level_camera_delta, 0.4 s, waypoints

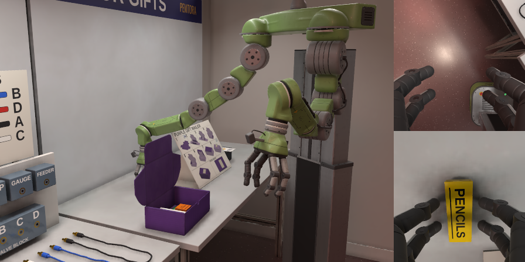R -252 617 1833, 0 100 0, 50 0 86, 51, tips 18 -34 147, 18 34 146, -18 34 147, -18 -34 146. L 174 349 985, -22 97 -13, -48 1 88, 70, tips 19 43 147, 18 -42 147, -18 -43 147, -18 43 147. Base. Camera 635, 0 20 98, 100 0 0

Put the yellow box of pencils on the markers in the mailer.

R500503500500500500494t500506500i500495500m500494500r500505500 L500500500500500500501t500501500i500500500m500500500r500500500 B500500500
